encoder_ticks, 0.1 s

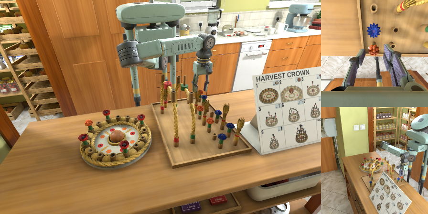R joints 36 109 -70 135 -62 90 103, 466 186 91, -1 -1 -100, 0 -100 1, 49. Torso joints 615. Base. Camera 1245 -202 522, -82 17 -54, 23 97 -4
2457,3290,1253,3589,1343,3071,3218,49,615,0,0,2048

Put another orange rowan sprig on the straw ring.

2456,3280,1220,3605,1310,3048,3223,49,615,0,0,2048
